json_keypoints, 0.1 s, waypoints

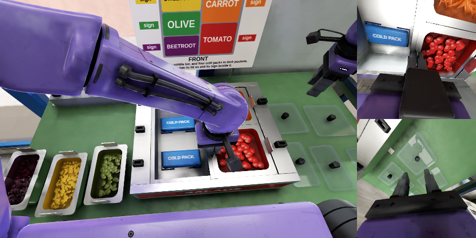R 449 -456 972, -1 0 -100, 87 -50 -1, 40. L 295 -119 901, -1 -9 -100, 0 -100 9, 7. Base. Head -4 58. Camera 119 -5 1358, 53 -4 -85, -7 -100 0
{"right": {"points": [449.4, -455.3, 1091.9, 422.3, -440.5, 972.1, 474.7, -470.7, 971.8]}, "left": {"points": [295.2, -107.9, 1020.0, 294.5, -132.3, 901.7, 294.5, -105.2, 899.3]}, "base": [0.0, 0.0, 0.000], "head": [-0.071, 1.012]}

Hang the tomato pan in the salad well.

{"right": {"points": [449.4, -454.8, 1092.2, 422.3, -440.4, 972.4, 474.9, -470.3, 972.1]}, "left": {"points": [294.0, -109.8, 1018.0, 294.4, -140.8, 900.3, 294.4, -100.7, 896.7]}, "base": [0.9, 0.0, 0.000], "head": [-0.073, 0.994]}
